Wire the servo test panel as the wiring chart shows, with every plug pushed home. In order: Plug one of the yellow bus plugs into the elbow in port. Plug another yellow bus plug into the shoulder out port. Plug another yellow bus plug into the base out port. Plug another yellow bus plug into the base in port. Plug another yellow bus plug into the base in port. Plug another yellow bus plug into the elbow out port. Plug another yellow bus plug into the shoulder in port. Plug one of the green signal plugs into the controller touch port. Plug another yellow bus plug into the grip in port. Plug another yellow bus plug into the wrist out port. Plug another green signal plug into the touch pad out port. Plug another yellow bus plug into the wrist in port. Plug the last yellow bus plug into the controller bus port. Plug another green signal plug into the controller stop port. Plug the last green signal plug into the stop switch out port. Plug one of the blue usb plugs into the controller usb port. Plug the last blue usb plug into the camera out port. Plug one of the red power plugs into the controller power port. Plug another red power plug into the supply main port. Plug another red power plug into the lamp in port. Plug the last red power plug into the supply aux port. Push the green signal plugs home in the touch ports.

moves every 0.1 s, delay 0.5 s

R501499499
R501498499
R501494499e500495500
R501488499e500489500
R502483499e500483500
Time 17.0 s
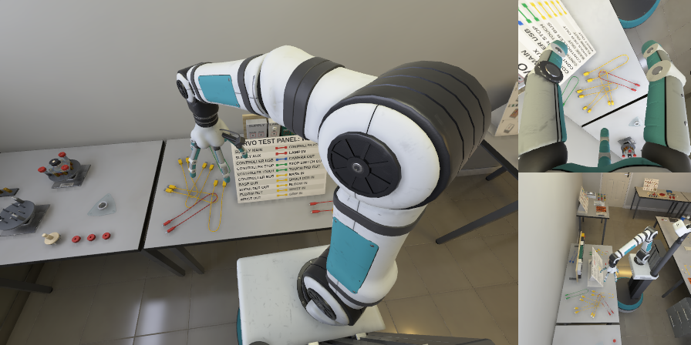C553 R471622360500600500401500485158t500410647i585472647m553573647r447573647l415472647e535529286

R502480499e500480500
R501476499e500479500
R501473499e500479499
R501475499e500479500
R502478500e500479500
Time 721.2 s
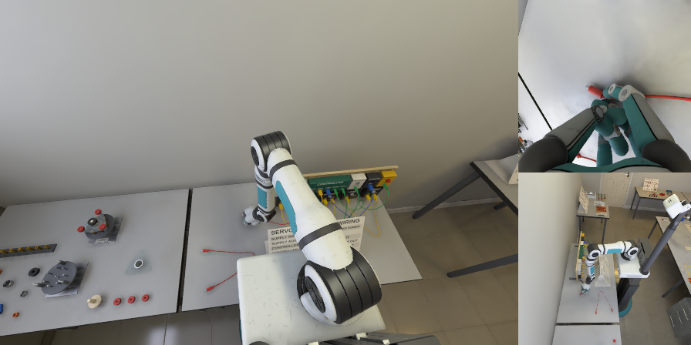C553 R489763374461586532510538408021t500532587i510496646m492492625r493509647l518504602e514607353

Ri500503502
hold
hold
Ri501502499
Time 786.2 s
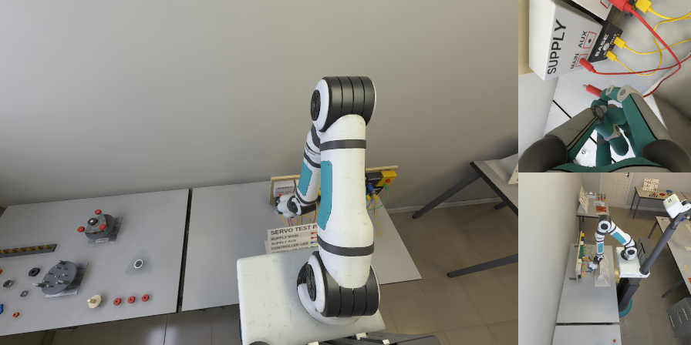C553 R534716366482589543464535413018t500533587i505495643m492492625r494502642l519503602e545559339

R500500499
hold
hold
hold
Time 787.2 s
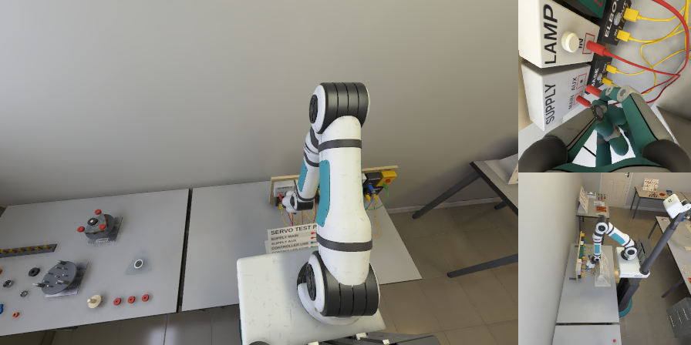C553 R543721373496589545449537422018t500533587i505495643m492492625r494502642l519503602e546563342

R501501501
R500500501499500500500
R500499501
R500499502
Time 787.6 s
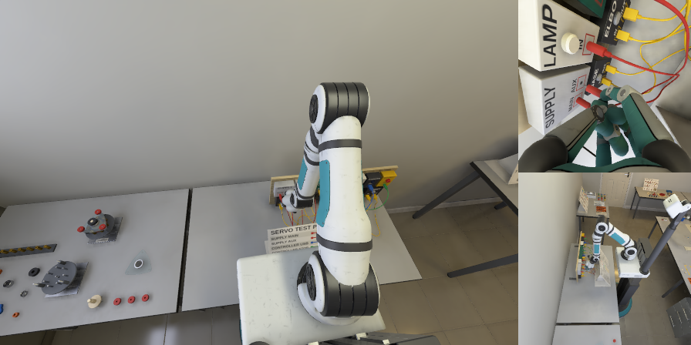C553 R543722374496591542449534421018t500532587i505495643m492492625r494502642l519503602e546563342

R501499502
R501499502
R500499502
hold
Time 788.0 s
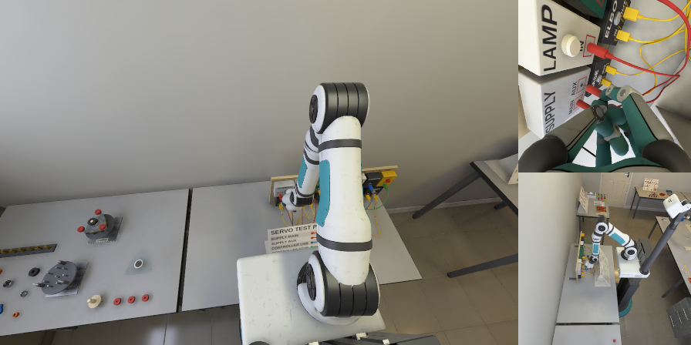C553 R543722375496592540449532420018t500533587i505495643m492492625r494502642l519503602e546563342

hold
R501499501
hold
hold
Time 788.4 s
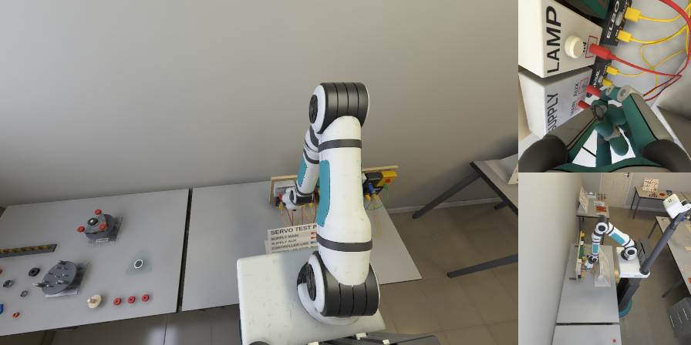C553 R543722376496592540449532420018t500532587i506495643m492492625r494503642l518503602e546563342

R500498501
R500497502
R499497503
R499498503
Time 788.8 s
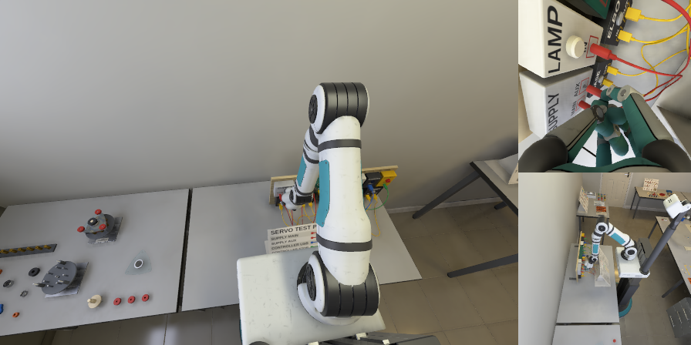C553 R542722377496592539449532420018t500533587i506496643m492492625r495503642l519503602e546563343

R500498504
R501498505
R500498505
R499498506
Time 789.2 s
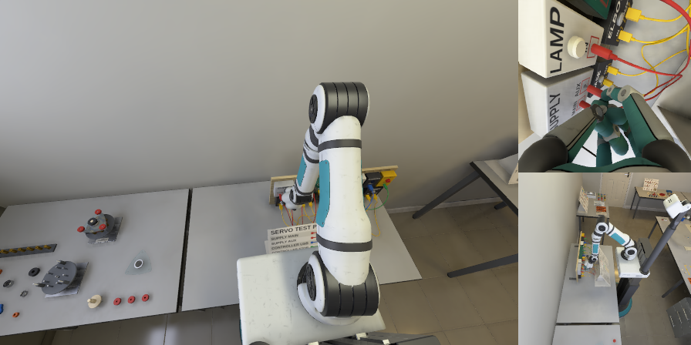C553 R542722377496592539449532420018t500532587i506496644m492492625r495503642l518503602e545563342

hold
hold
hold
hold
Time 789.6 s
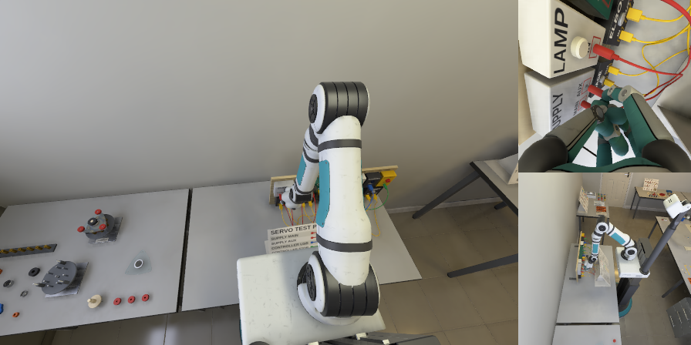C553 R542722378496592539449532420018t500532587i507497644m492492625r496505642l519503602e545563342

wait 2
R500498505
R500498506
R500498507
R500498507
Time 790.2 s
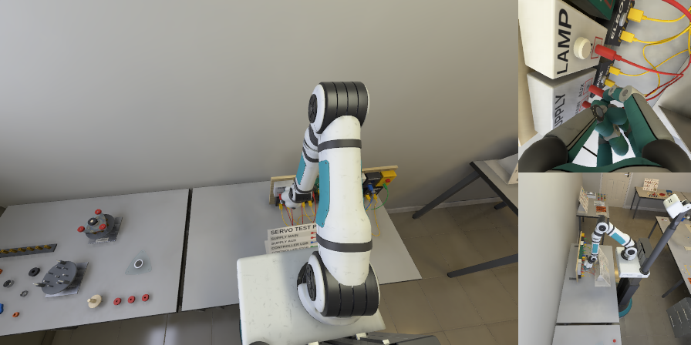C553 R542721378496592539449532420018t500532587i508498644m492492625r497505642l519503602e545563342

R499498507
R499498508
hold
hold
R499499506502499500500i477503483
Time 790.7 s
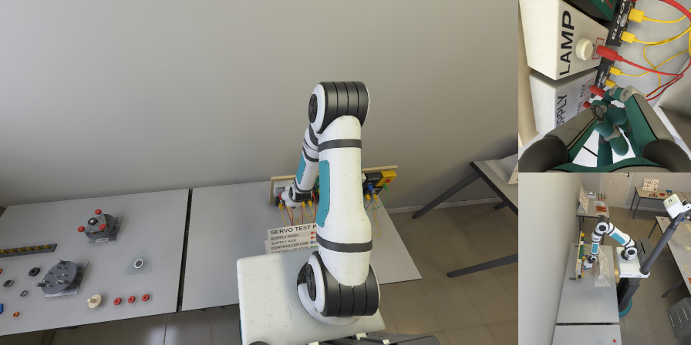C553 R542721379496592539449531420018t500533587i509499644m492492625r497506642l519503602e545562342

hold
hold
hold
R501500503
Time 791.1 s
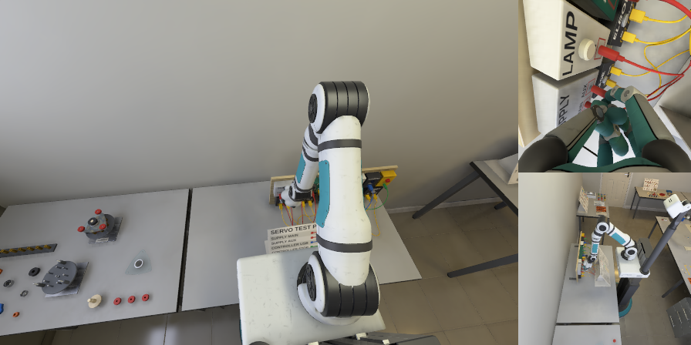C553 R542721380496592539449531420018t500532587i510501645m492492625r498506642l519503602e545562342

R501501500
R501501498
R501500498
R501500498
hold
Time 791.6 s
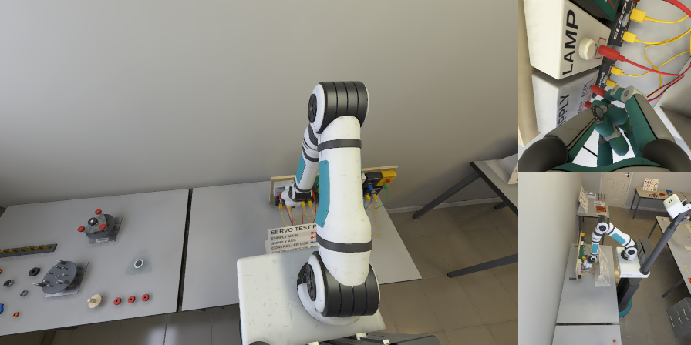C553 R542721379496592539449532420018t500533587i510501645m492492625r498506642l519503602e545562342

R501499500
hold
hold
Ri510497501r494508501
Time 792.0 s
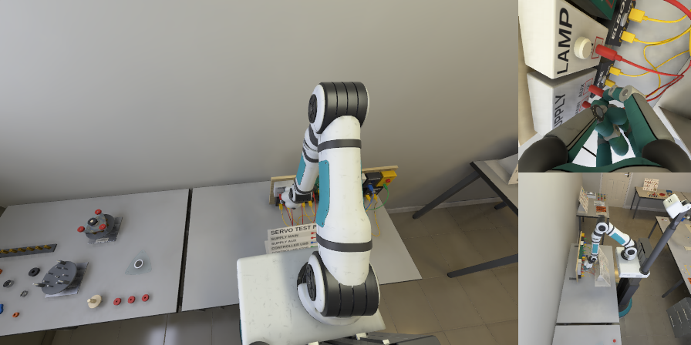C553 R542722378496592540449532420017t500532587i508498644m492492625r496503641l518503602e545563342

hold
Ri510497500r494508500
Ri508498501r494510504
Ri501500502r498505505
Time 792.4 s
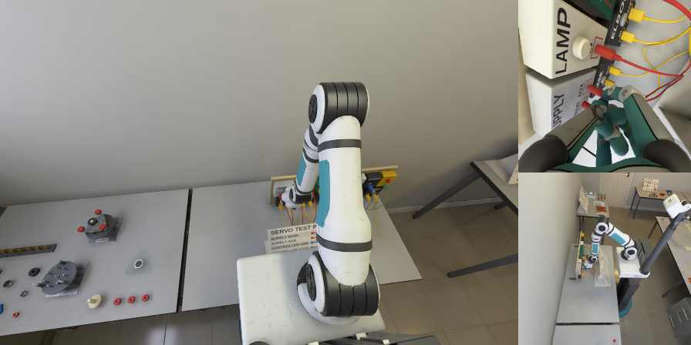C553 R542722378496592540449532420017t500533587i508497644m492492625r495502641l519503602e545563342

Rr501502504
Ri497501502r502500503
Ri498501501
hold
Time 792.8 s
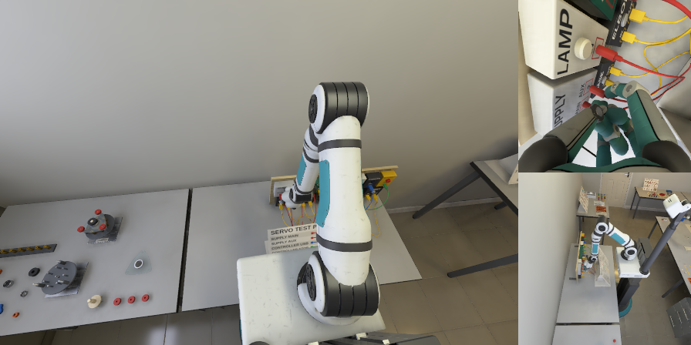C553 R542722378496592540449533420022t500532587i515495644m492492625r491508641l518503602e545563342

hold
R501501499502500501500
R502502498505499503500
R502503498506499504500
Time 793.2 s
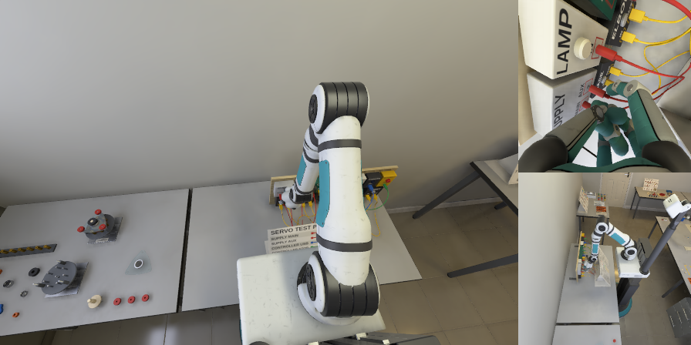C553 R542722378496592540449533420025t500532587i517494646m492492625r489513646l519503602e545563342

R502502498506499504500
R502502498505499504500
R501501498504500503500
hold
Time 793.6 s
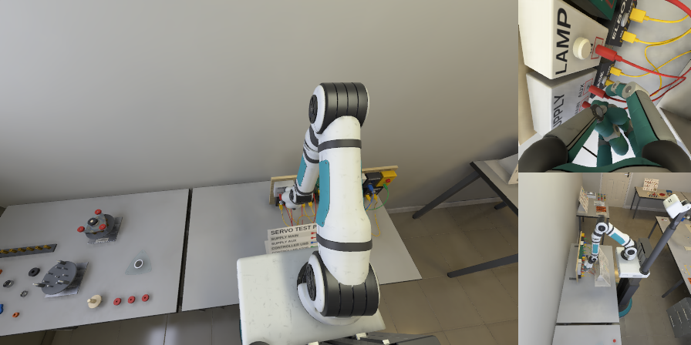C553 R542722378495591542449534421025t500533588i516495647m492492625r490513647l519503602e546563342

hold
hold
hold
hold
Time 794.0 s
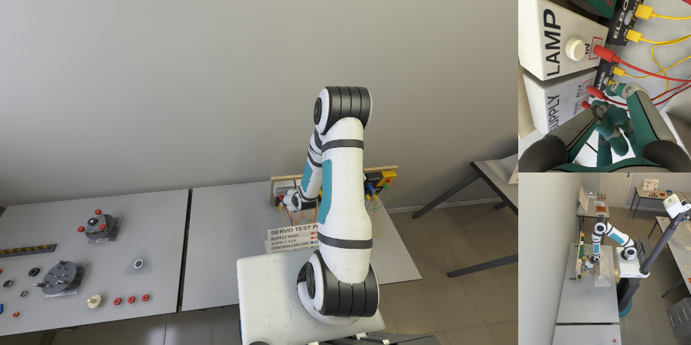C553 R542723378489587549448537423025t500532587i516495647m492492625r490513647l519503602e549567345

Ri491503499r506493499
hold
Ri493502500r505494500
Ri496501500
Ri495502499r503495499
Ri492503497r505493497
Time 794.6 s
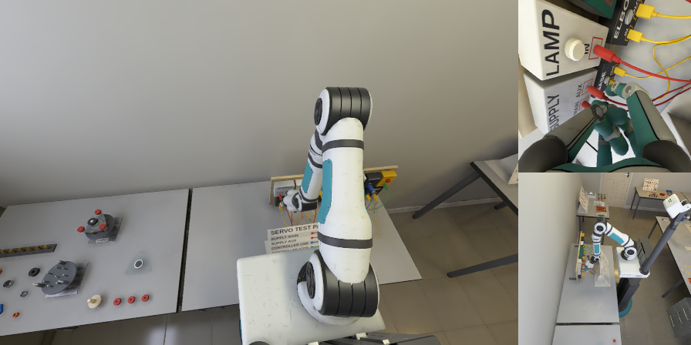C553 R542723378489586550448538423025t500532587i516495647m492492625r490513647l518503602e550567345

Ri491503496r506491496
Ri489504494r507490494
Ri488504492r507491493
Ri490504493r505494495
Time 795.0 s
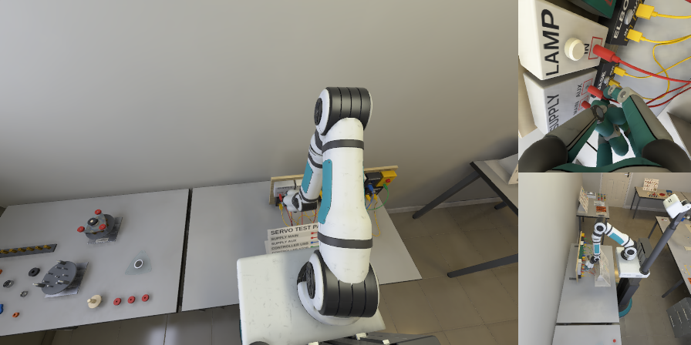C553 R542723378489586550448538423021t500532587i510497648m491492625r494509648l519503602e550567345

hold
hold
R501499501
R500498502
R500497502
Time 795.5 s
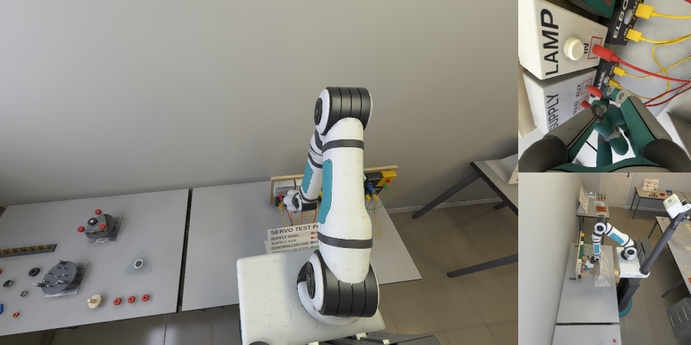C553 R542723378489586550448537423020t500532587i509496648m491492625r494507648l519503602e550567345

R500497503
hold
hold
hold
hold
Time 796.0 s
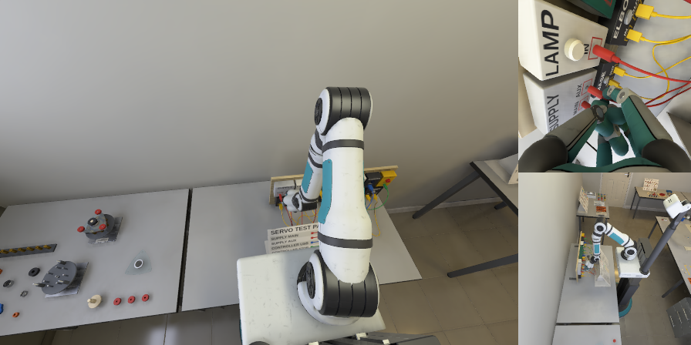C553 R542723378489586549448537423021t500533587i508497647m491492625r494508648l519503602e550567345

hold
Ri491502493r504493494
Ri487503491r507489492
hold
Rr507490493
hold
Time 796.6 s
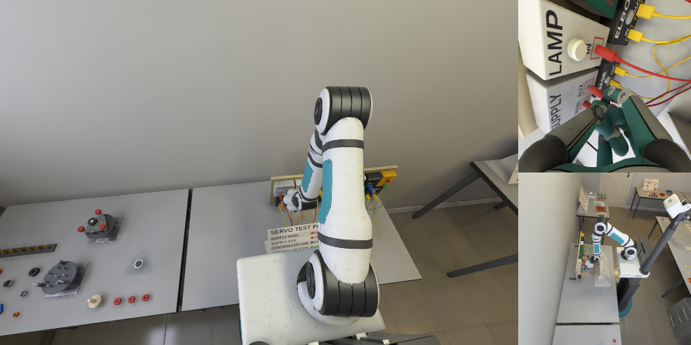C553 R542723378489586549448537423021t500532587i509498647m491492625r494509648l519503602e550567345

hold
hold
hold
hold
R500499503
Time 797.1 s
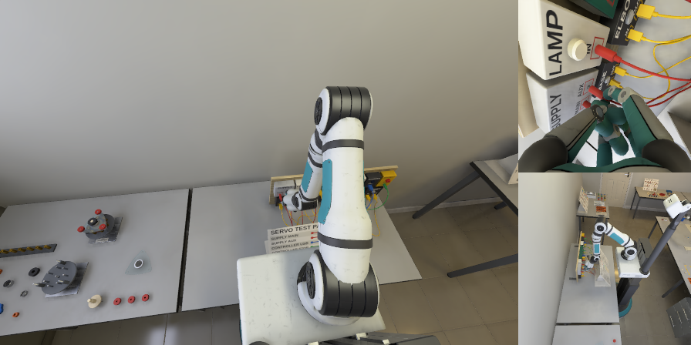C553 R542723378489586549448537423021t500533588i509498646m491492625r494508647l519503602e550567345

R500498504
R500498505
R501498506
R501498507
R500498507
hold
R500498506
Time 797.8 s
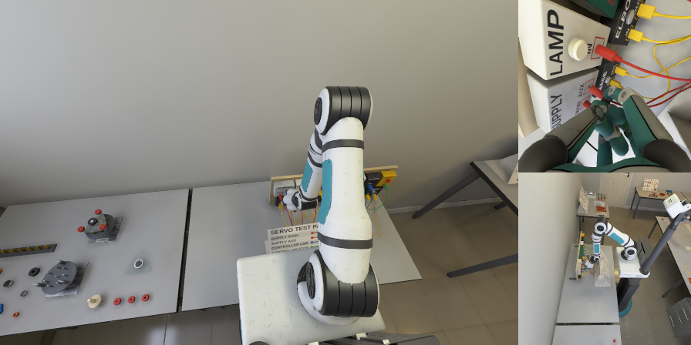C553 R542723379489586549448537423021t500533587i509499646m491492625r494509647l519503602e549567345

hold
hold
hold
R501499506
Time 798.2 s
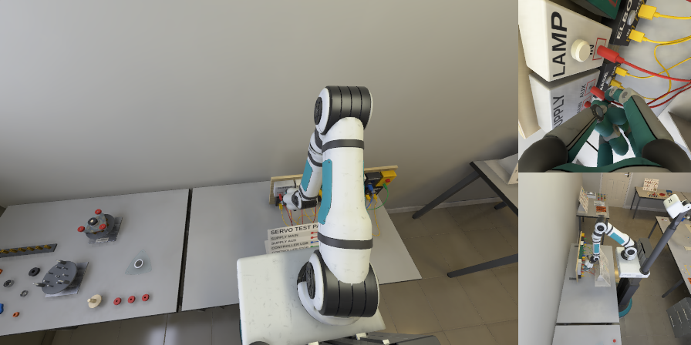C553 R542722379489586549448537423022t500532587i510500646m491492625r495511648l518503602e549567345

R502499506
R502498507
R501498508
R500498509
R500498509
R500498510
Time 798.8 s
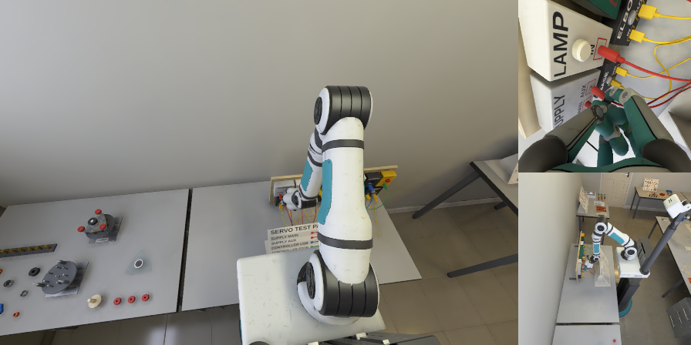C553 R542722380489587549448537423022t500533587i510501646m491492625r495511648l519503602e549566345

R500498511
hold
hold
hold
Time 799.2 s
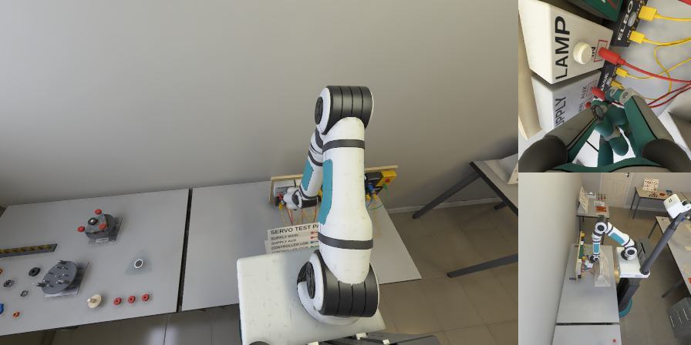C553 R542722380489587549448537423022t500532587i510502646m491492625r496512648l518503602e550566345

hold
hold
R501500504
R501501502
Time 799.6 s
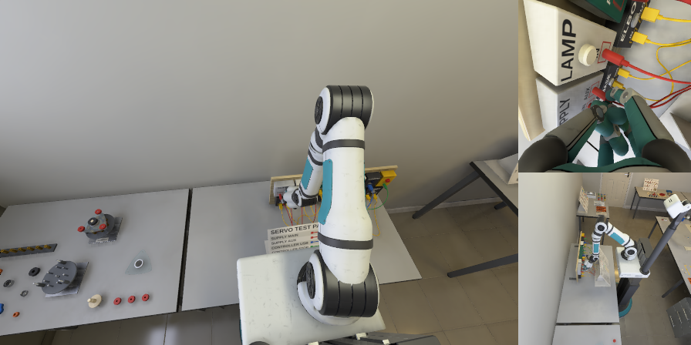C553 R542722381489587549448537423023t500533587i510502646m491492625r496512648l519503602e549566345

R500502500
R500501500
hold
R501500501
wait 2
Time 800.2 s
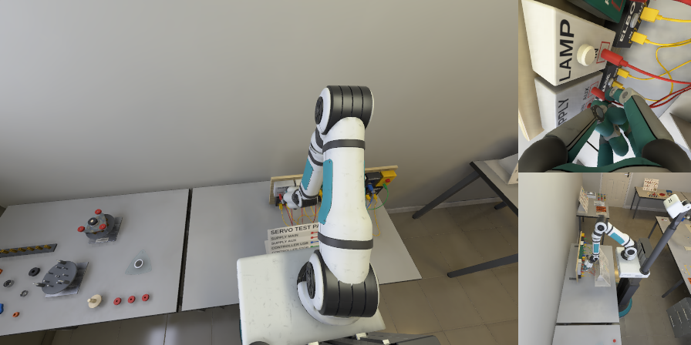C553 R543722381489586549448537423022t500532587i510500646m491492625r495511648l519503602e550566345

R500499502
hold
hold
hold
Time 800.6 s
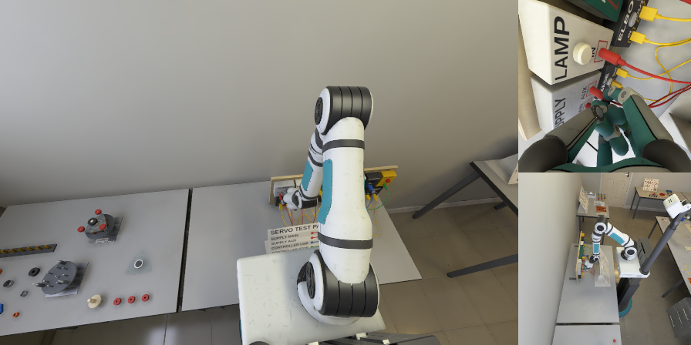C553 R543722380489586549448537423021t500533587i508498646m491492625r494509647l519503602e550567345

Ri504499499r497504500
Ri510497501r495507500
Rr494508501
Ri509496500r493508501
Ri504498500r499501500
Ri500499500r502497499
Ri498501501
Ri497501501
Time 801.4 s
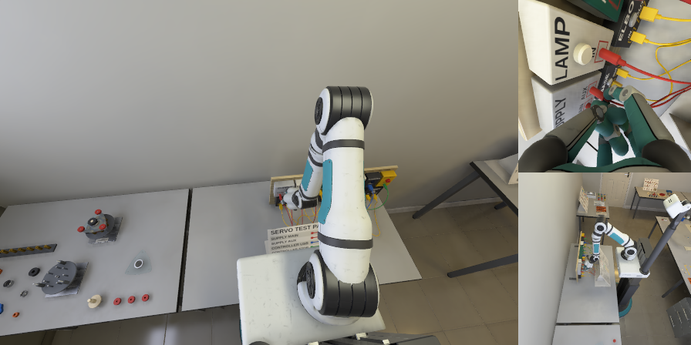C553 R543722380489586550448538423023t500533587i511497645m491492625r493511647l519503602e550567345

hold
hold
R501491497500499501500
R503481495499497501500
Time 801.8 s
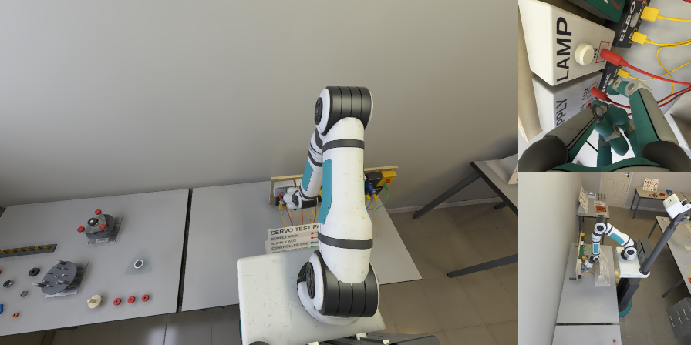C553 R542722380489586550448538423027t500532588i518494646m491492625r488516647l519503602e550567345

R511472493499496502500
R520468494499496502500
R535473496498499501500
R547481498497503501500
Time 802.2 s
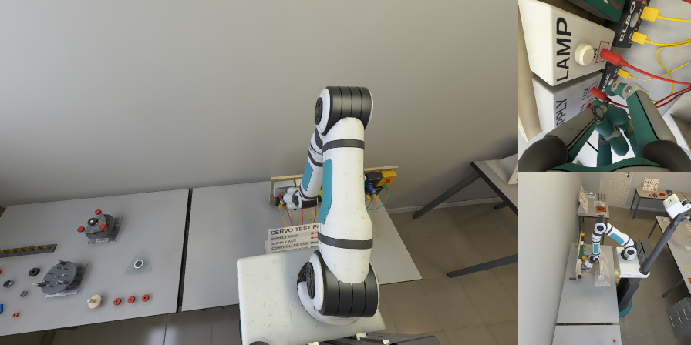C553 R542722380489586550448538423025t500532587i516495647m491492625r490513647l519503602e550567345

R553488500496506500500
R555493501496507499500
R555496502497508498500
R556497502498509498500
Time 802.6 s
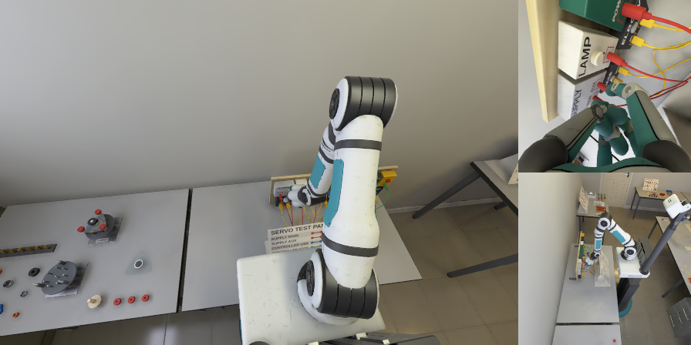C553 R547712378484586548451536420025t500533588i516495647m491492625r490513647l519503602e556556336

R556497503498510498500
R556497503498510497500
R555496502498510497500
R555496502499511497500
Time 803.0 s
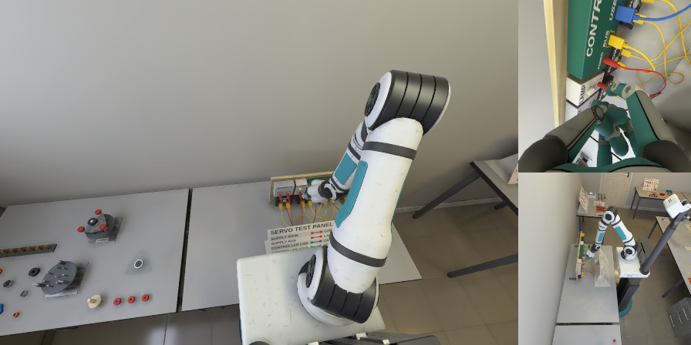C553 R568706378487589545445531422025t500532587i516495647m491492625r490513647l519503602e568551328

R556496502500512497500
R555497502499512497500
R554496502500511498500
R552496502500511498500
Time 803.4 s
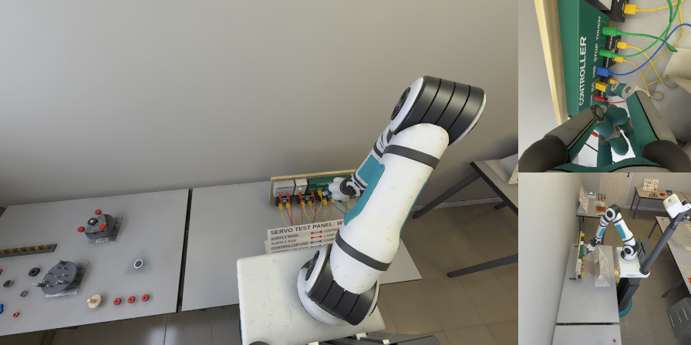C553 R593705380496590543436531430025t500533587i516495647m491492625r490513647l519503602e579552324

R546496502500510498500
R538497502501507498500
R528497501501504498500
R519497500
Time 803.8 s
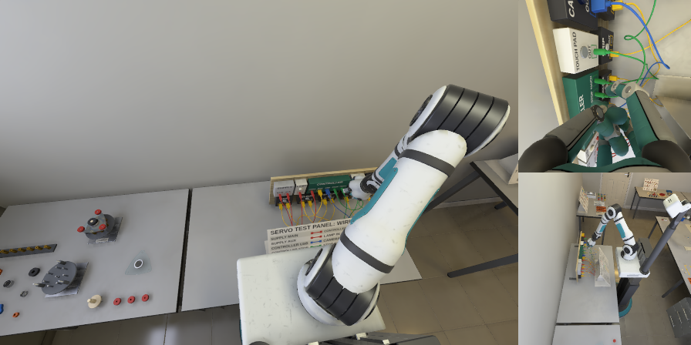C553 R618704381507591541426532441025t500532587i516495647m491492625r490513647l519503602e587555321

R510498499
hold
hold
hold
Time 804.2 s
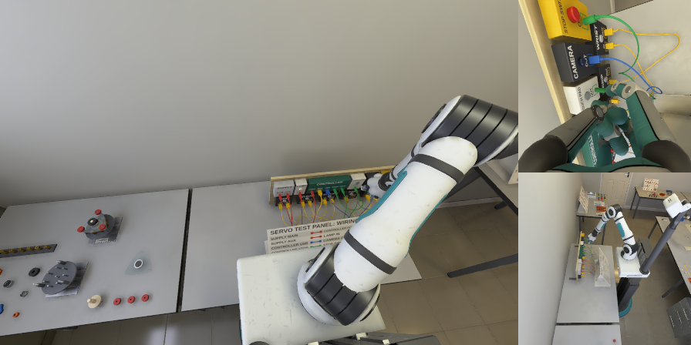C553 R638704382514590540419534452025t500533587i516495647m491492625r490513647l519503602e594559319

hold
hold
hold
R498499499
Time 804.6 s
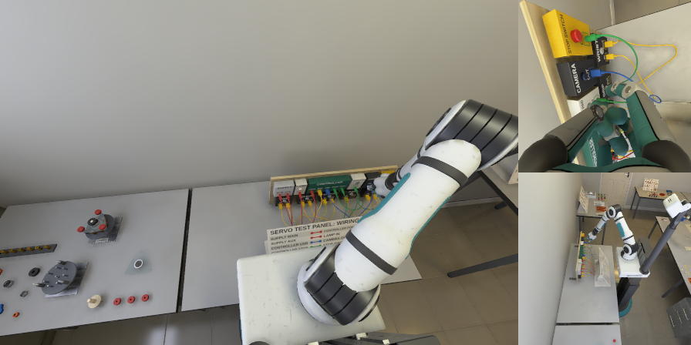C553 R644703382515590540419535453025t500532587i516495647m491492625r490513647l518503602e596560319

R497499499
hold
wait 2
R490499500500496500500
R480499502500491500500
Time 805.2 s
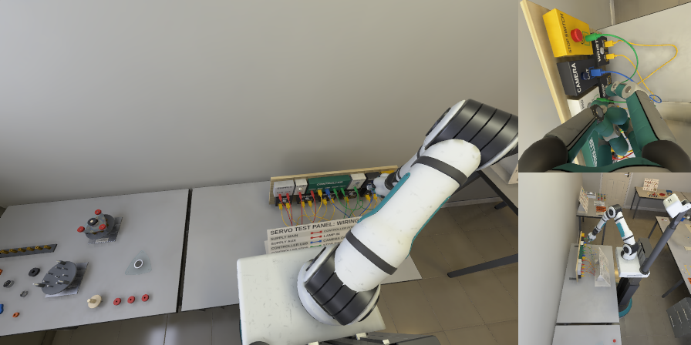C553 R643703382516590540419535453025t500533588i516495647m491492625r490513647l519503602e596560319

R470500503500482500500
R464503504500474500500
R464505504501473499500
R466507504501477500500
R473509503501486501500
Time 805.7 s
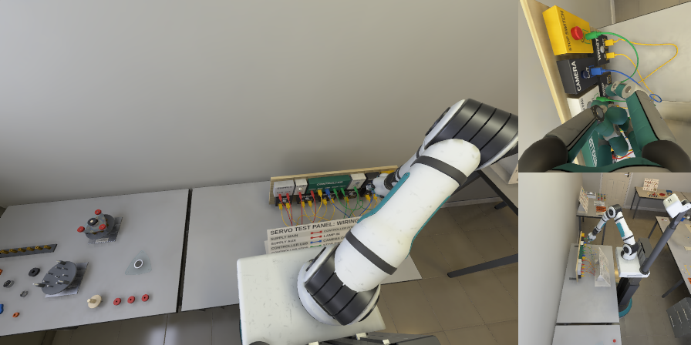C553 R642703382515590541420535451025t500532587i516495647m491492625r490513647l519503602e595560319

R481509502
R490505500
R497501499500500500500
hold
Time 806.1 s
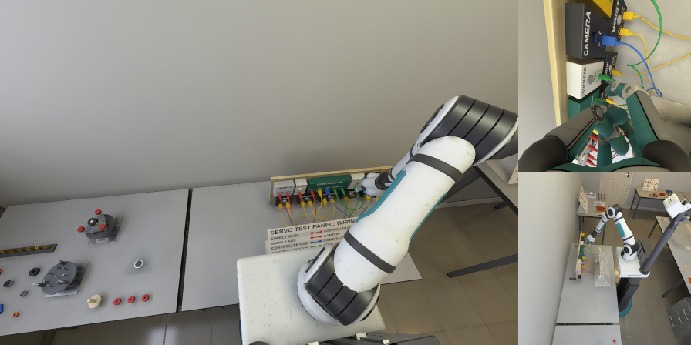C553 R627705385501590544441536428025t500533587i516495647m491492625r490513647l519503602e593559321

hold
hold
R508503501502499500500
R517509503503499501500
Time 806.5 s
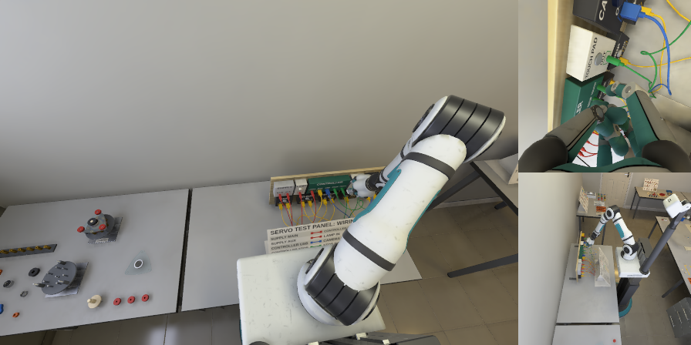C553 R619708386495590544450536421025t500532587i516495647m491492625r490513647l519503602e592561323

R524516504505500501500
R526520505506500501500
R518520503
R508517502
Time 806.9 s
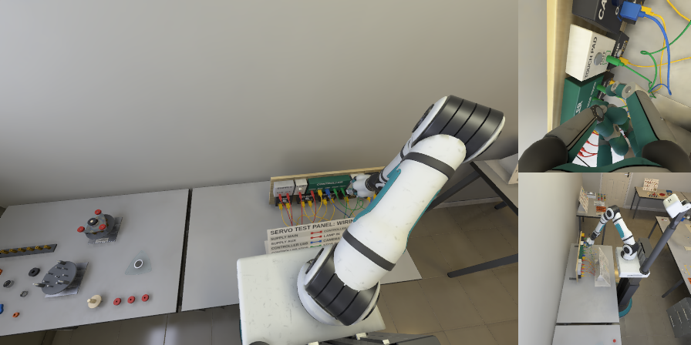C553 R619708386495590544450536421025t500533587i516495647m491492625r490513647l519503602e592561324

R502509500501500499500
hold
R499498499
hold
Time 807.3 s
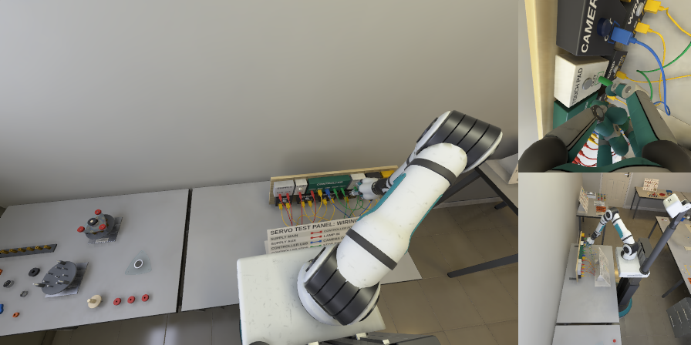C553 R629716388493586550450540423025t500532587i516495647m491492625r490513647l519503602e600570324

hold
hold
R499502499
R499504499
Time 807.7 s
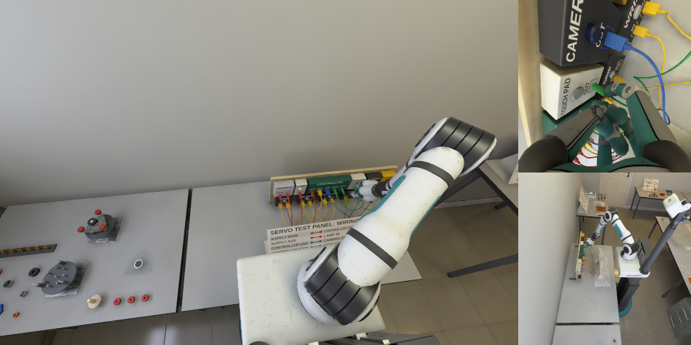C553 R630720389493586551450541424025t500533587i516495647m491492625r490513647l519503602e602574326

R500505499
R500504499
R499503499
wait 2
R499499499
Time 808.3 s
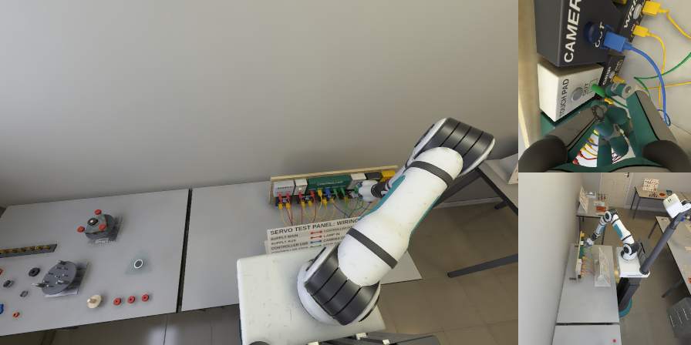C553 R630721389494586551450541424025t500532587i516495647m491492625r490513647l519503602e603575326

hold
hold
hold
hold
